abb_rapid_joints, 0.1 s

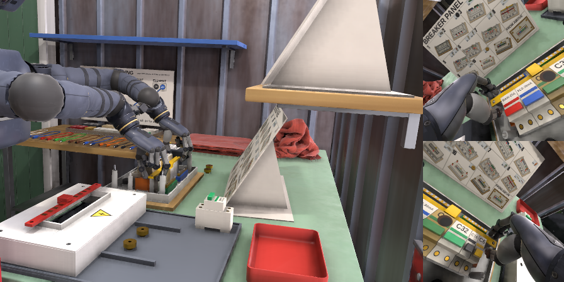R joints 90 18 -97 106 48 -88 98, 538 -4 895, 4 -1 -100, 99 -13 4, 26, tips 15 27 124, 24 67 125, 6 68 126, -10 40 66, -22 39 59. L joints 91 57 -98 112 54 -59 60, 567 220 894, 4 0 -100, -99 12 -4, 26, tips 15 -26 124, 24 -68 125, 7 -67 126, -10 -40 66, -21 -39 59. Torso joints 626. Base. Camera 774 -968 1192, -8 98 -19, 99 9 5
T_ROB_R: MoveAbsJ [89.8,18.4,-97.0,105.5,48.5,-87.8,97.7], vmax, fine, tool0;
T_ROB_R: g_MoveTo 25.8;
T_ROB_R: Set_thumb [14.9,26.6,124.0];
T_ROB_R: Set_index [23.6,66.9,125.1];
T_ROB_R: Set_middle [5.9,67.8,125.7];
T_ROB_R: Set_ring [-9.7,40.1,65.9];
T_ROB_R: Set_little [-21.6,39.4,59.1];
T_ROB_L: MoveAbsJ [90.8,56.9,-98.5,112.3,53.8,-58.9,59.9], vmax, fine, tool0;
T_ROB_L: g_MoveTo 26.5;
T_ROB_L: Set_thumb [14.7,-26.1,124.4];
T_ROB_L: Set_index [24.0,-67.7,125.4];
T_ROB_L: Set_middle [6.5,-67.5,125.6];
T_ROB_L: Set_ring [-9.7,-40.3,65.8];
T_ROB_L: Set_little [-21.0,-39.5,59.4];
Set_torso [625.8];
Set_base [0.0,0.0,0.0];

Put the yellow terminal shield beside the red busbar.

T_ROB_R: g_MoveTo 19.2;
T_ROB_R: Set_thumb [14.9,30.1,124.0];
T_ROB_R: Set_index [23.6,63.4,125.1];
T_ROB_R: Set_middle [5.9,62.3,124.7];
T_ROB_R: Set_ring [-9.7,40.1,66.1];
T_ROB_R: Set_little [-21.0,39.3,58.3];
T_ROB_L: MoveAbsJ [90.8,57.0,-98.4,112.4,53.8,-59.0,60.0], vmax, fine, tool0;
T_ROB_L: g_MoveTo 17.8;
T_ROB_L: Set_thumb [14.7,-31.1,124.4];
T_ROB_L: Set_index [24.0,-63.2,125.4];
T_ROB_L: Set_middle [6.5,-62.0,125.7];
T_ROB_L: Set_ring [-9.7,-40.3,66.0];
T_ROB_L: Set_little [-20.7,-39.5,59.4];
